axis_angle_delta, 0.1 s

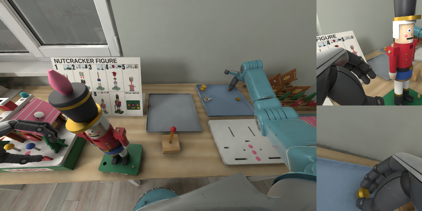R 559 -645 34, 0 0 -100, 60 -80 0, 18, tips 15 30 124, 24 62 125, 7 62 125. L 337 240 201, -25 -62 -74, -75 61 -26, 36, tips 15 -22 124, 24 -72 125, 6 -72 126. Base. Head -16 48. Camera 155 -21 483, 64 -18 -74, -28 -96 0

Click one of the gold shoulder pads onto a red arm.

right position: 0.0 0.0 1.0; gripper: 0.3; thumb: 0.2 1.3 -0.4; index: -0.1 -0.7 -0.2; middle: 0.0 -0.6 -0.2
left position: 0.0 0.0 0.0; rotation: -0.29 0.33 -0.90 0.1; thumb: 0.0 0.0 0.0; index: 0.0 0.0 0.0; middle: 0.0 0.0 0.0
